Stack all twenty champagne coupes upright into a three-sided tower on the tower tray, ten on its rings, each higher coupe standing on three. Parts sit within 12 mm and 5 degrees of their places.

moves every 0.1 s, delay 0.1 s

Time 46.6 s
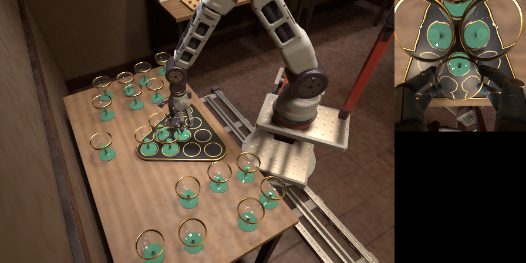C548 R478701449500600500452500588072t519452647i518541646m482541646r482455646e533560448

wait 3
Rt500503500i500494500m500494500r500508500
Rt501500500i500499500m500499500r500500501
Rt500499500i500501500m500501500r500499500
hold
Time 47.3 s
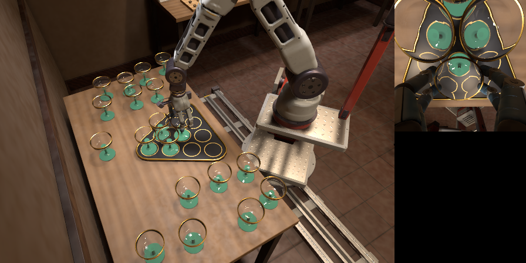C548 R478701449500600500452500588075t519451647i518542646m482543647r482453647e533560448

Rt499499500i500501500m500501500r500500499
Rt500499500i500501500m500501500r500499500
Rt500495500i500505500m500505500r500495500
Rt500492500i500513500m500512500r500492500
Rt500490500i500514500m500513500r500490500
Rt500492500i500512500m500512500r500491500
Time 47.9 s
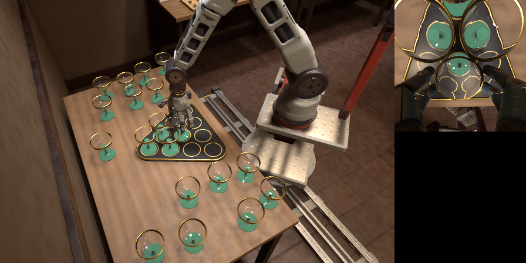C548 R478701449500600500452500588091t519444647i518551647m482551647r482447647e533560448

Rt500496500
Rt500500499m500503500
Rt500501500
Rt500501500
hold
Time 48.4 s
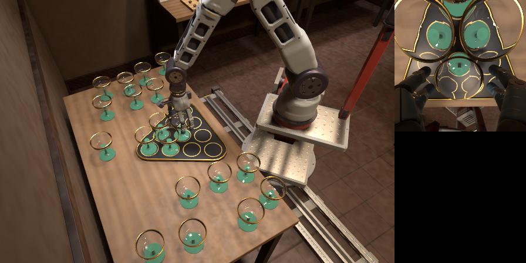C548 R478701449500600500452500588104t519440647i518560647m482560647r482440647e533560448

hold
R500490500
R500480499
R501472494
R502472485500499499500
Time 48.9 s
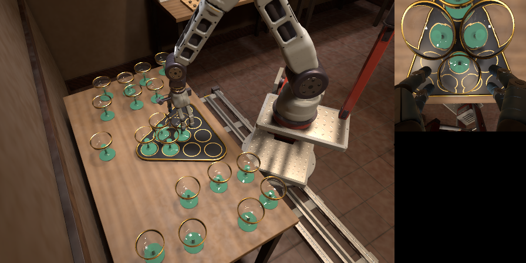C548 R478695449500600500452500588104t519440647i518560647m482560647r482440647e536558448

R504480470500497499500
R504492456500495500500
R504499449500494500500
R505500448500494500500
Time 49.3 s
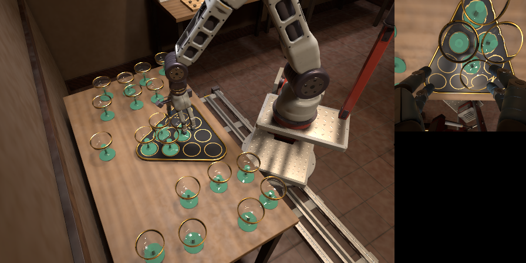C548 R480688434500600500448500585104t519440647i518560647m482560647r482440647e542554443

R506500448499494500500
R506500448499494500500
R506500448499494500500
R506500448499494500500
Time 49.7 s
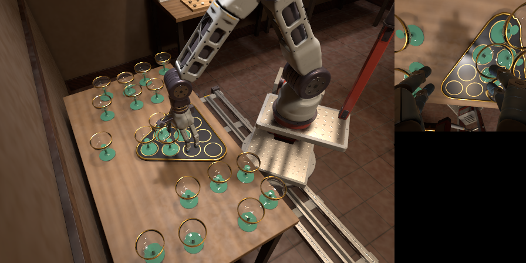C548 R482688412500600500441500580104t519440647i518560647m482560647r482440647e543555432

R505500448500494500500
R505501448500494499500
R504500448499494500500
R504501449499494500500
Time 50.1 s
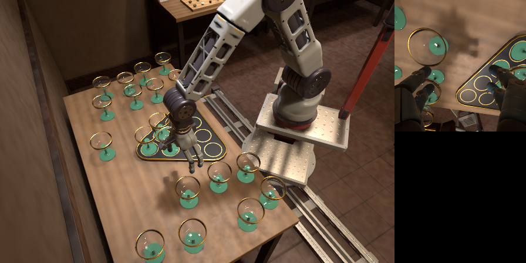C548 R485688387500600501433500574104t519440647i518560647m482560647r482440647e543558419

R504505454499495500500
R504510461499496500500
R503515475499497500500
R502517489
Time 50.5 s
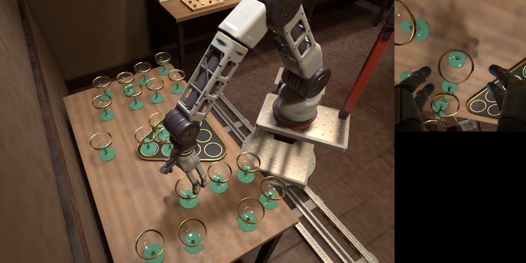C548 R486691371500600500428500570104t519440647i518560647m482560647r482440647e542562411

R500512497
R500505499500500500500
R500500500
hold
